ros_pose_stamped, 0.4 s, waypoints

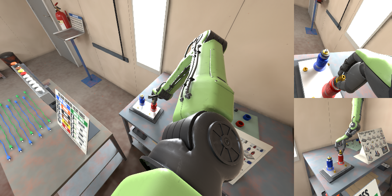R 377 -505 989, 9 6 -99, 70 -72 2, 14, tips 15 30 124, 24 58 125, 6 59 125, -10 43 57. Base. Head -52 50. Camera 97 -60 1633, 40 -51 -77, -79 -61 0
pose: {position: {x: 0.3774, y: -0.5048, z: 0.9887}, orientation: {x: -0.925, y: -0.376, z: -0.052, w: 0.009}}
gripper: {position: 0.0138}
thumb: {thumb_x: 0.0147, thumb_y: 0.0300, thumb_z: 0.1244}
index: {index_x: 0.0238, index_y: 0.0581, index_z: 0.1252}
middle: {middle_x: 0.0062, middle_y: 0.0593, middle_z: 0.1253}
ring: {ring_x: -0.0099, ring_y: 0.0429, ring_z: 0.0566}
base: {forward: 0.0000, left: 0.0000, turn_left: 0.000}
head: {pan: -0.909, tilt: 0.873}

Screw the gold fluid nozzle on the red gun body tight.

pose: {position: {x: 0.3778, y: -0.5048, z: 0.9881}, orientation: {x: -0.925, y: -0.377, z: -0.051, w: 0.009}}
gripper: {position: 0.0259}
thumb: {thumb_x: 0.0144, thumb_y: 0.0226, thumb_z: 0.1245}
index: {index_x: 0.0237, index_y: 0.0664, index_z: 0.1256}
middle: {middle_x: 0.0062, middle_y: 0.0670, middle_z: 0.1255}
ring: {ring_x: -0.0099, ring_y: 0.0424, ring_z: 0.0576}
